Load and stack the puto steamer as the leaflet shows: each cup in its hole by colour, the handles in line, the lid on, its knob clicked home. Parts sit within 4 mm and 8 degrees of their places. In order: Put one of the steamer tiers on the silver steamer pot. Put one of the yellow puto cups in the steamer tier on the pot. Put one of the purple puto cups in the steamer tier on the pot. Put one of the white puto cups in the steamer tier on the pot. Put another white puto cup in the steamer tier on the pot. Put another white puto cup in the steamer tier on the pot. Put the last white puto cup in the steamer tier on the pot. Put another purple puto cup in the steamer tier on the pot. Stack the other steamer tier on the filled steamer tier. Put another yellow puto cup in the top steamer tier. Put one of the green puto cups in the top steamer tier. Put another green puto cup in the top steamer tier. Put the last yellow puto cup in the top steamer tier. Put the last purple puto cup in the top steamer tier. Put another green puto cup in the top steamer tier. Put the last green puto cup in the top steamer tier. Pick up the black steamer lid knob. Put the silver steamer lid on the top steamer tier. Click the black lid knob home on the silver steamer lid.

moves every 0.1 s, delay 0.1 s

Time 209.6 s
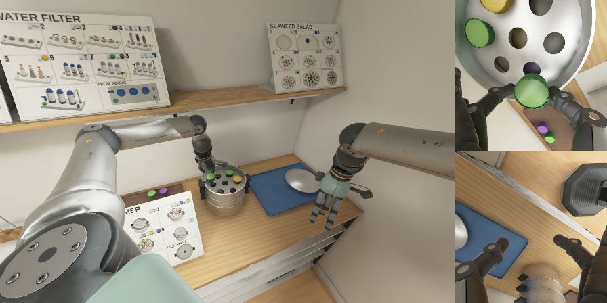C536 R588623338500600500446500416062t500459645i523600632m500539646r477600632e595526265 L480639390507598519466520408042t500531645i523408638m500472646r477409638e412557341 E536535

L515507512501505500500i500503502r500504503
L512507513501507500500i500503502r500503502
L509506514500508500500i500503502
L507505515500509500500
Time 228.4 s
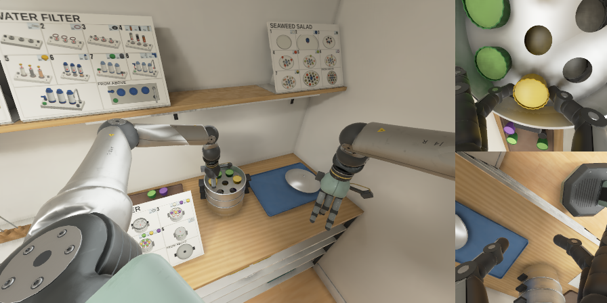C536 R588623338500600500446500416062t500459645i523600632m500539646r477600632e595526265 L480649390497598521514521403043t500531645i523411640m500471646r477413640e420555345 E536535

Lt500499500i500499499m500501500
Lt500501500i500499500m500499500r500500499
Lr500500499
Lt500501500m500499500
Lt500502500m500499500r500499500
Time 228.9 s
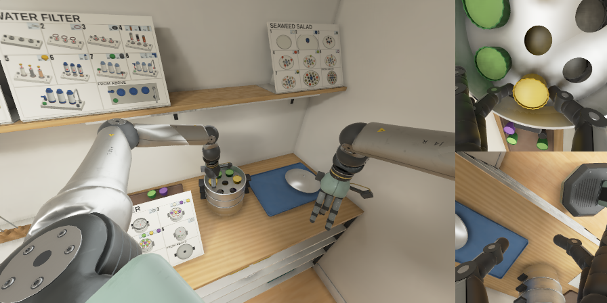C536 R588623338500600500446500416062t500459645i523600632m500539646r477600632e595526265 L480649390497598521514521403045t500533645i523410639m500470646r477413640e420555345 E536535

Lt500504500i500501501m500497500
Lt500505500m500496500
Li500497498r500497498
Lt500502500i500492494r500491494
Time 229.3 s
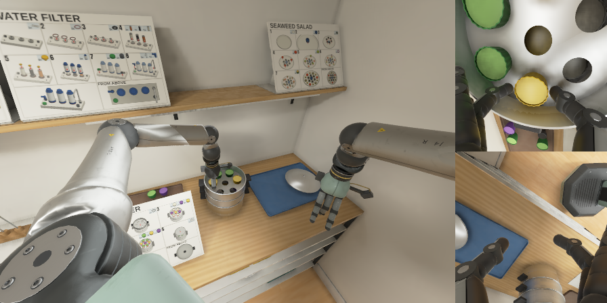C536 R588623338500600500446500416062t500459645i523600632m500539646r477600632e595526265 L480649390497598521514521403053t500536645i523410639m500466646r477412639e420555345 E536535

Li500490493m500498500r500490493
Li500492493r500491494
Lr500493495
Li500496496
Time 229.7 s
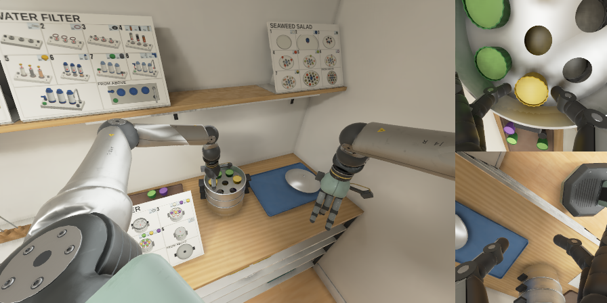C536 R588623338500600500446500416062t500459645i523600632m500539646r477600632e595526265 L480649390497598521514521403055t500537645i523403634m500465646r477399631e420555345 E536535

Li500496497r500498498
Lt500502500m500498500
L500497498r500499499
L500495498i500496496r500497497
L500492498
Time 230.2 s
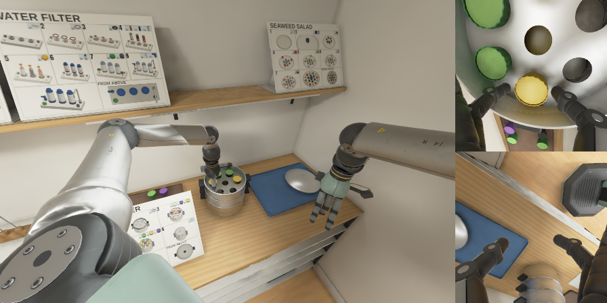C536 R588623338500600500446500416062t500459645i523600632m500539646r477600632e595526265 L480648390497598521514521403057t500538645i523400632m500463646r477400631e420555345 E536535

L500489497i500496497r500497497
L500488496i500498498
L499488496500501500500i500496496r500497497
L498487496500503500500i500498498
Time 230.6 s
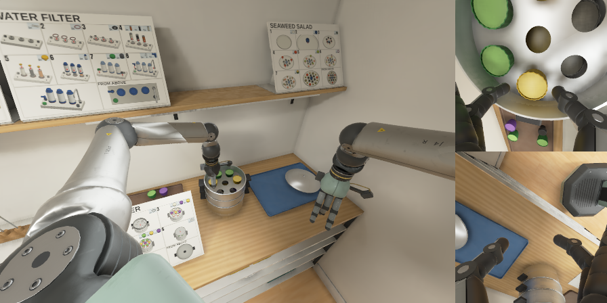C536 R588623338500600500446500416062t500459645i523600632m500539646r477600632e594526265 L480644390497598521514521403058t500538645i523399631m500463646r477400631e419553345 E536535

L498488496500505500500
L497488497500507500500
L495489497500507500500
L493491496500508501500
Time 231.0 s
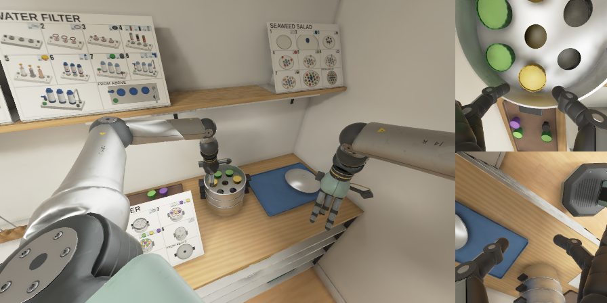C536 R588623338500600500446500416062t500459645i523600632m500539646r477600632e594526265 L478639389499598521505521402058t500539645i523397629m500463646r477400631e415552343 E536535

L492493495500510501500
L490494495500511501500
L488495495499512500500
L485497495499513500500
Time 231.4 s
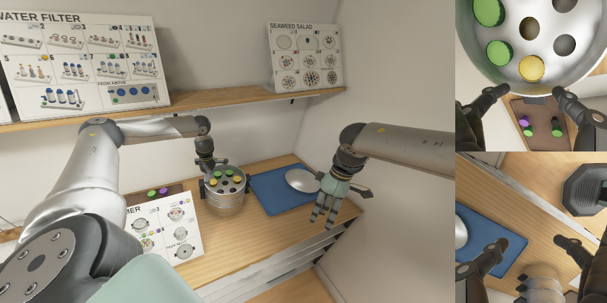C536 R588623338499600500446500416062t500459645i523600632m500539646r477600632e594526265 L474637387502598521488521403058t500539645i523397629m500463646r477400631e410552340 E536535

L484498495500513501500
L483499495500514501500
L482500495500515501500
L480502496500515502500
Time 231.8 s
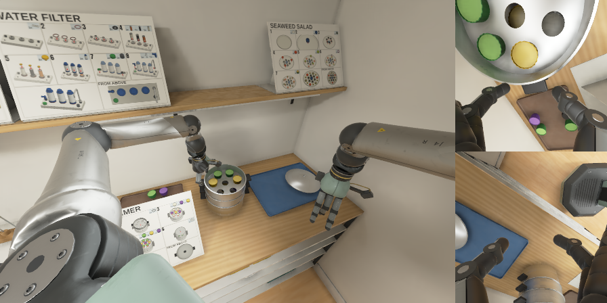C536 R588623338499600500446500416062t500459645i523600632m500539646r477600632e595526265 L467637386505598520468520408058t500539645i523397629m500463646r477400631e402554335 E536535

L480503497501515502500
L479504498501516501500
L478505498500517501500
L476507499500517501500
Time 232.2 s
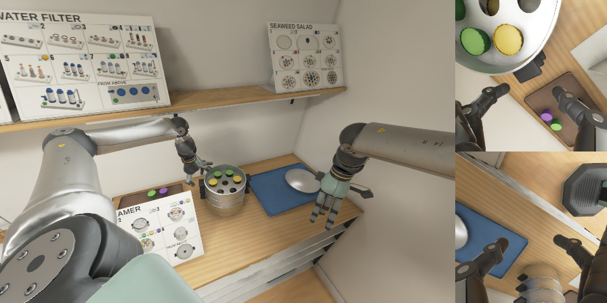C536 R589623338499600500446500416062t500459645i523600632m500539646r477600632e595526265 L459639386507598519449520417058t500539645i523397629m500463646r477400631e395556329 E536535

L476507500501516501500
L476507500501516502500
L476508501501517502500
L474509502501517501500
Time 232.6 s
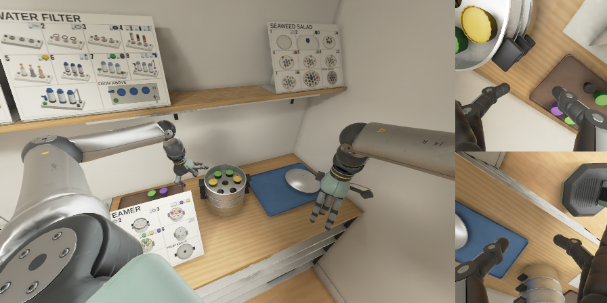C536 R589623338500600500446500416062t500459645i523600632m500539646r477600632e595526265 L447643387510598517427519435058t500539645i523397629m500463646r477400631e389558323 E536535

L474509503501517501500
L474508504501517501500
L475508504501517501500
L476508504502517501500
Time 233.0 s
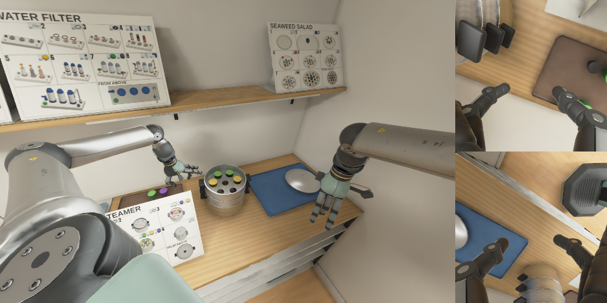C536 R589623338500600500446500416062t500459645i523600632m500539646r477600632e595526265 L437647389513598516414519453058t500539645i523397629m500463646r477400631e385559319 E536535

L475509505502517501500
L475510506501517501500
L476511507501516501500
L476511508502516501500
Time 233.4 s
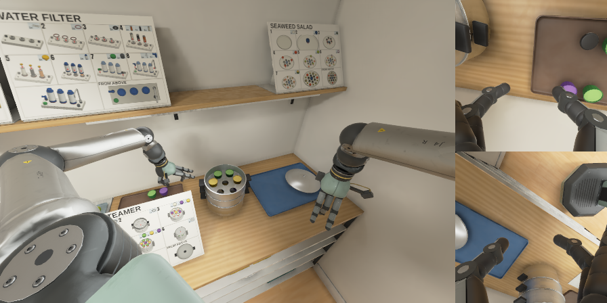C536 R589623338500600501446500416062t500459645i523600632m500539646r477600632e595526265 L425652392516598514404518480058t500539645i523397629m500463646r477400631e385559317 E536535

L477511509502515501500
L478511509501515501500
L479511508501515500500
L479511507502514500500
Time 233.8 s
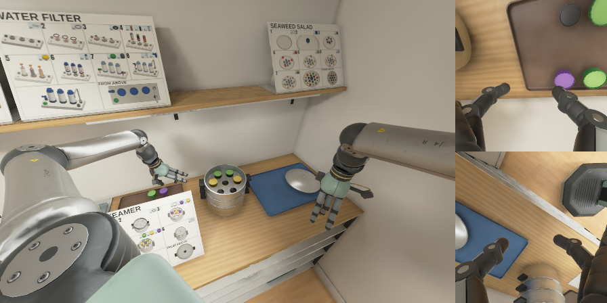C536 R589623338500600500446500416062t500459645i523600632m500539646r477600632e595526265 L416657396518598512402518500058t500539645i523397629m500463646r477400631e387559320 E536535

L480512507502513501500
L481513507501512501500
L483513507501512500500
L484513506501511500500
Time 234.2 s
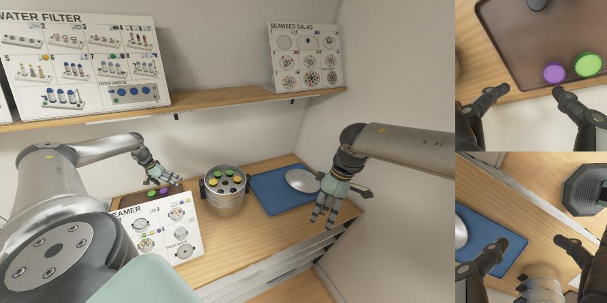C536 R589623338500600501446500416062t500459645i523600632m500539646r477600632e595526265 L408663400520598509404518520058t500539645i523397629m500463646r477400631e391561325 E536535

L487512505501509500500e515502516
L490512504500508500500e517502516
L492512503500507500500e517506515
L495512502501505501500e512510511
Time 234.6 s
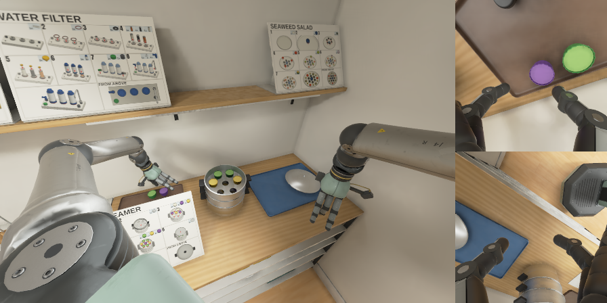C536 R589622338500600500446500416062t500459645i523600632m500539646r477600632e595525265 L402669403521597507408518534058t500539645i523397629m500463646r477400631e397562330 E536535

L496514499500503501500
L498514499500503500500
L499513499501502500500
L501513499
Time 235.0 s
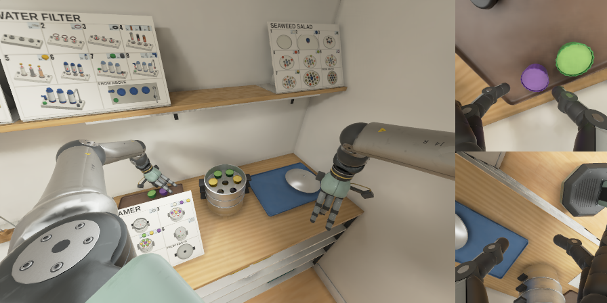C536 R589622338500600500446500416062t500459645i523600632m500539646r477600632e595526265 L401676403521598506410518539058t500539645i523397629m500463646r477400631e400566333 E536535

L501513498
L501512497500500500500
L500510498
L500507498
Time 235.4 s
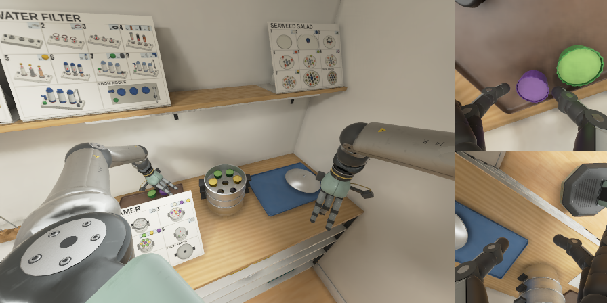C536 R589622338500600500446500416062t500459645i523600632m500539646r477600632e595526265 L401682403521598506410518539058t500539645i523397629m500463646r477400631e402569334 E536535

L500504498
L500501498
hold
hold
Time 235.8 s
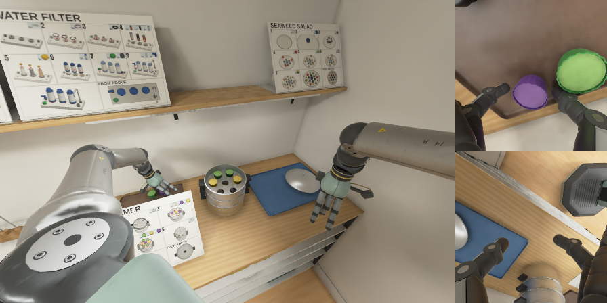C536 R589622338500600500446500416062t500459645i523600632m500539646r477600632e595526265 L401684403521598506410517539058t500539645i523397629m500463646r477400631e403570334 E536535

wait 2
Lt500498500m500502500r500498498
Lt500495500m500505500
hold
Lt500495500m500505500
Lt500498500m500501500
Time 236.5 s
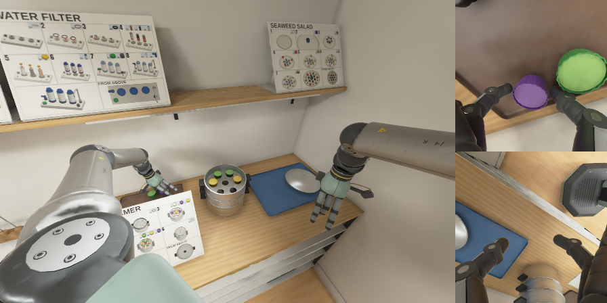C536 R589622338500600500446500416062t500459645i523600632m500539646r477600632e595526265 L401684403521598506410517539048t500534645i523397629m500468646r477400632e403570334 E536535

Lt500496499i500502502m500505499r500498498
Lt500498500i500500501m500501500r500497497
Lm500501500r500497497
Lt500495499i500502502m500506499r500499499
Li500505504r500501501
Li500506505m500506499r500503502
